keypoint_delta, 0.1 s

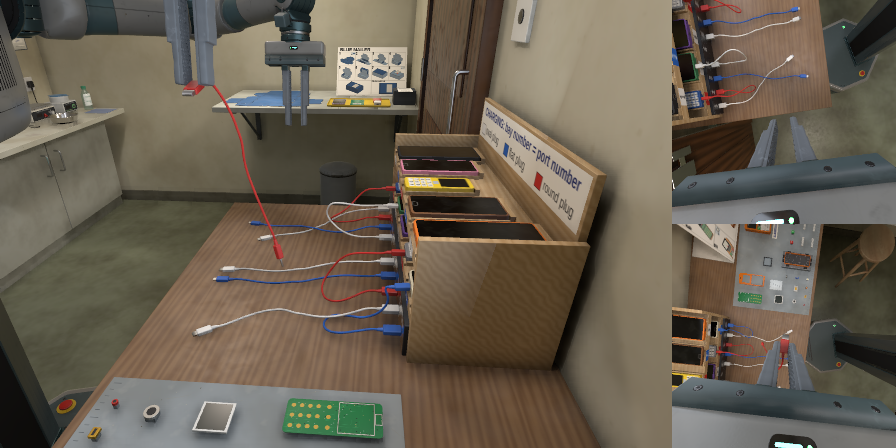R -162 56 492, -2 98 -21, -99 0 10, 15. L -92 207 945, -2 98 -21, -100 0 8, 24. Camera 416, 0 45 89, 100 0 0

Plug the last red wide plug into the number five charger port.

R499499533496500506525500494 L500500500
